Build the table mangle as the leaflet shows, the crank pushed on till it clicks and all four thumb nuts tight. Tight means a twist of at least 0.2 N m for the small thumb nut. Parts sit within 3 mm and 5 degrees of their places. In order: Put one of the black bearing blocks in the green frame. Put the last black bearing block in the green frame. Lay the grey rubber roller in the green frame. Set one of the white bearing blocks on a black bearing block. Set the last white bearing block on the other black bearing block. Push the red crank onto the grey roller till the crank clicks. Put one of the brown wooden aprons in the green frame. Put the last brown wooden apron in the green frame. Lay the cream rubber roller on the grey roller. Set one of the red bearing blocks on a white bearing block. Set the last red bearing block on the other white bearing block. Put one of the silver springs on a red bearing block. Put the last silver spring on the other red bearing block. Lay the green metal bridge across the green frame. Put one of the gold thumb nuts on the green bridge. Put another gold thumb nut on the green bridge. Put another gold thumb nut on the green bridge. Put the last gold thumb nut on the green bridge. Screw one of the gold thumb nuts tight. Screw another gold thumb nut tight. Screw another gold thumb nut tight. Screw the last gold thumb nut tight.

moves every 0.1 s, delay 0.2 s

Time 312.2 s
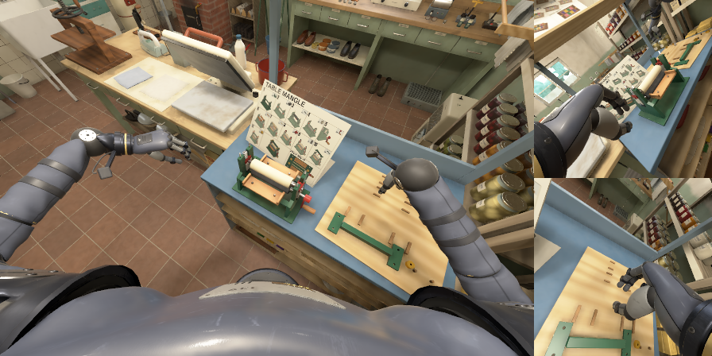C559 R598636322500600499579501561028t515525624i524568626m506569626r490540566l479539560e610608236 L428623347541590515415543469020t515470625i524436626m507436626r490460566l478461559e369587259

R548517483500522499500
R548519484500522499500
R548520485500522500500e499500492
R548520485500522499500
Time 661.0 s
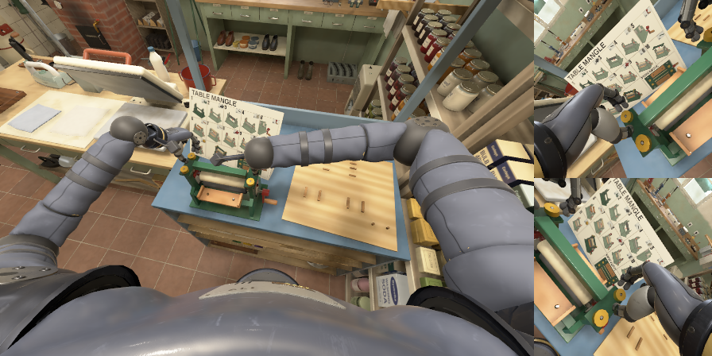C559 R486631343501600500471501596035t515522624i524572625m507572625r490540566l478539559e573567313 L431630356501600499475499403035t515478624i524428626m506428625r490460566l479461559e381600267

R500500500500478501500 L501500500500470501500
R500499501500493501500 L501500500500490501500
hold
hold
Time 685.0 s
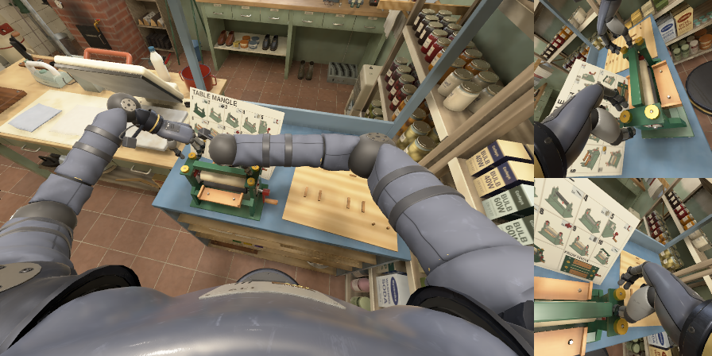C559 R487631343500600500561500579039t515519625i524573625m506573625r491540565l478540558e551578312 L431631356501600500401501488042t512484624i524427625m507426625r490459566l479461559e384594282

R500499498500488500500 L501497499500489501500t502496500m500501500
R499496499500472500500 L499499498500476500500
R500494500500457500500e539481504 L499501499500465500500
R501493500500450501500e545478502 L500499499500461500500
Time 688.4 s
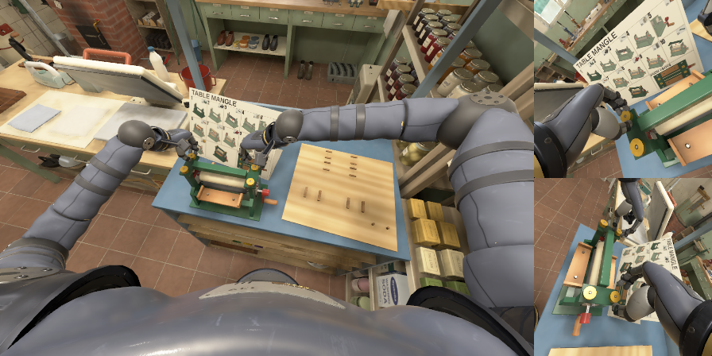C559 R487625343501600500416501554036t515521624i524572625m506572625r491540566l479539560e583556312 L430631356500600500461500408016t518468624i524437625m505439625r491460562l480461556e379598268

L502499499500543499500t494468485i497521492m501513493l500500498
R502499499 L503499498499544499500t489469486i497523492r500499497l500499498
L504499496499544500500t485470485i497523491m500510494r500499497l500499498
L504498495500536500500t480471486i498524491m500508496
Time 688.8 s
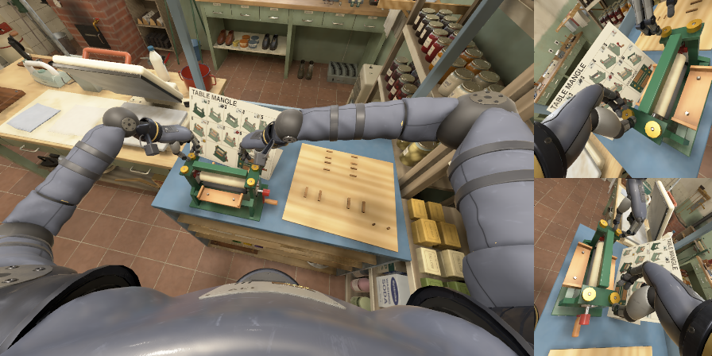C559 R487625343501600500416501554036t515521624i524572625m506572625r491540566l479539560e583555311 L430631356500600500414500449011t530465623i523435626m505444623r490460559l479461553e380593275

L503497494500520499500t477473487i498525490m501506497r500499498l500499499
Lt487472487i498524492m501508495l500499499
hold
Lt487472487m501509495r499498499l500499499
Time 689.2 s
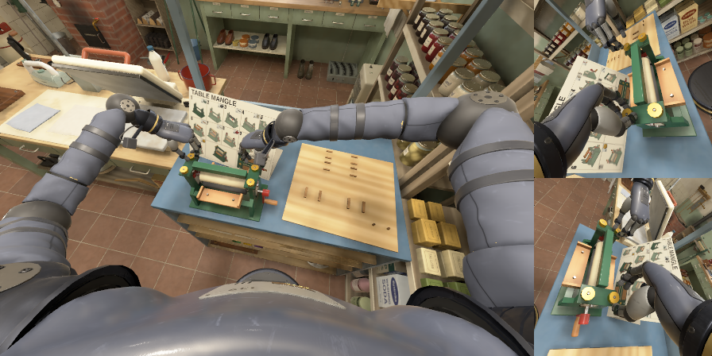C559 R487625342501600500416501554036t515521624i524572625m506572625r491540566l479539560e583555311 L430631356501600501401501487004t534460621i526435626m504448622r490458557l478459552e383592281

R503497495 Lt489475489i495522492m500507495r499499500l500499500
R505493490500500501500 Lt487489496i496511496m501497499r500501502l501501502
R509487485 L502496494t485509502i498499498m501485502r500502507l501502506
R513482478 Lt484520504i499493499m500483503r500503507l501502508
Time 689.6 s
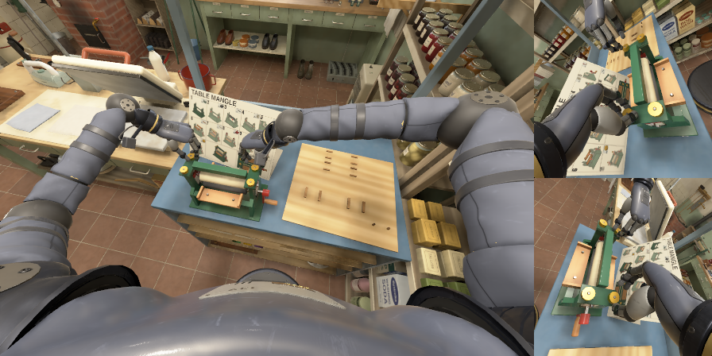C559 R487624342500600499416501554036t515521624i524572625m506572625r491540566l479539560e584555310 L430631356501600501401501488002t536458621i526435626m505449622r490457556l478458551e383592281

R515478474 Lt482523504i499495499m501479503r500501507l500501506
R516477473 L502497496499500501500t486519502i499495500m502483502r500500504l500501504
R515480477 L501496499t492506500i499498500m502494500r500500502
R512484482e514487492 L500489500t496499500m501500500r500500501e500499500
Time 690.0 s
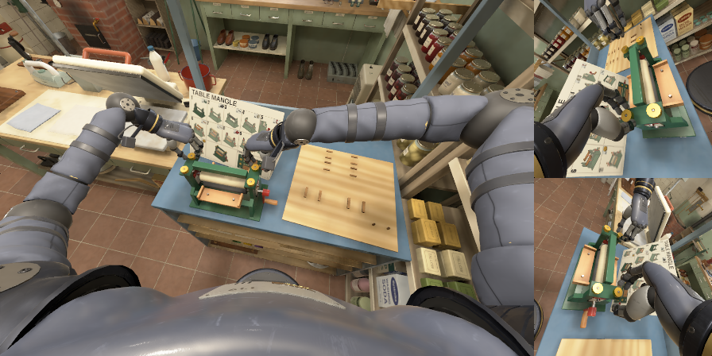C559 R492616333500600500416500554036t515521624i524572625m506572625r491540566l479539560e592551308 L431630356501600500401501488034t520478624i524429625m505430625r490460564l479461559e383592283

R508488487 L499481495t500495500m500504500
R504494493 L501476482
L503473471
L503473466
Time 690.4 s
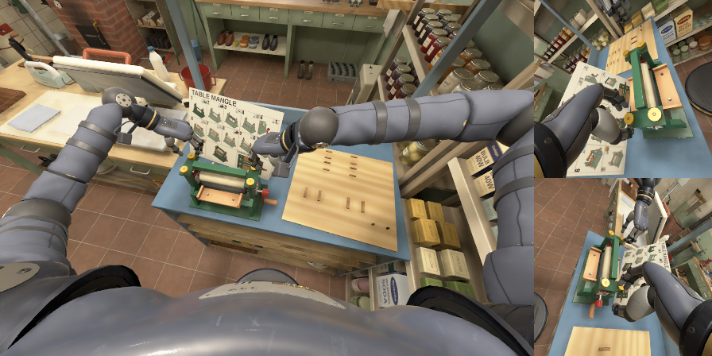C559 R497610326500600500416500554036t515521624i524572625m506572625r491540566l479539560e597547304 L431624353500600500401500488037t515479625i524428625m507427625r490460566l479461560e380590280

L503475467
L503479472
L502485480
L501493491
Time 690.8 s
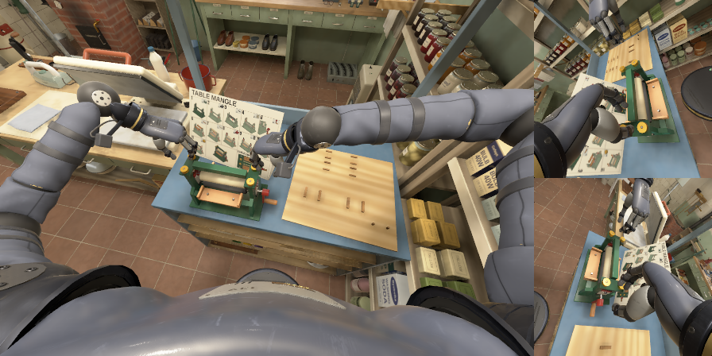C559 R497610326500600500416500554036t515521624i524572625m506572625r491540566l479539560e597547305 L432613340500600500401500488035t515478625i524428625m506428625r490460566l479461560e373585273

hold
hold
hold
hold
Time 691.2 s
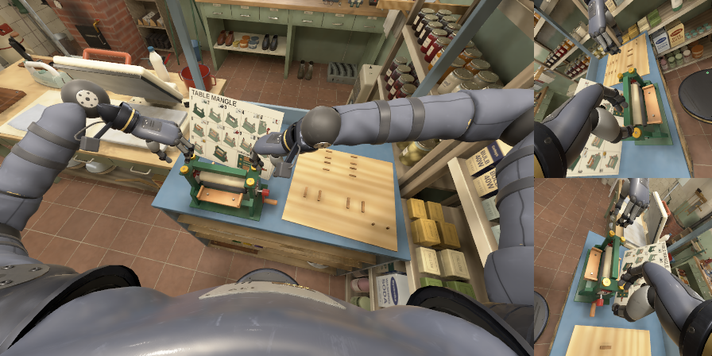C559 R497610326500600499416500554036t515521624i524572625m506572625r491540566l479539560e597547305 L432610336500600500401500488035t515478625i524428625m506428625r490460566l479461560e371584271

hold
hold
hold
hold
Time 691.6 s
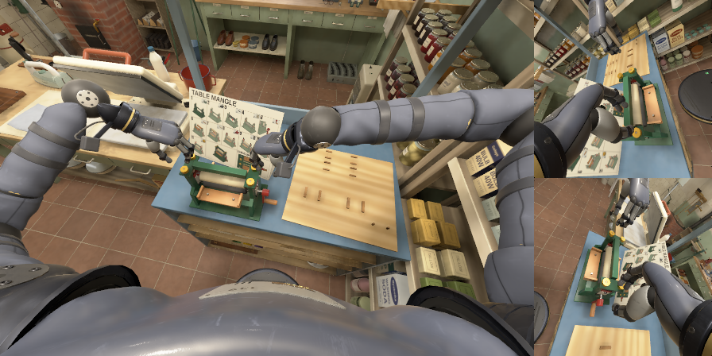C559 R497610326500600500416500554036t515521624i524572625m506572625r491540566l479539560e597547305 L432610336500600500401500488035t515478625i524428625m506428625r490460566l479461560e371584271

hold
hold
hold
hold
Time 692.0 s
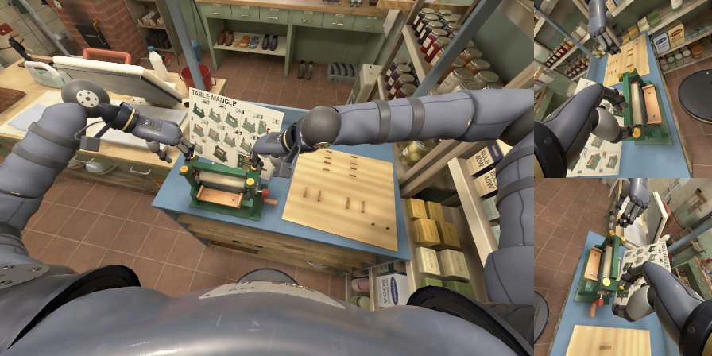C559 R497610326500600499416500554036t515521624i524572625m506572625r491540566l479539560e597547305 L432610336500600500401500488035t515478625i524428625m506428625r490460566l479461560e371584271

done
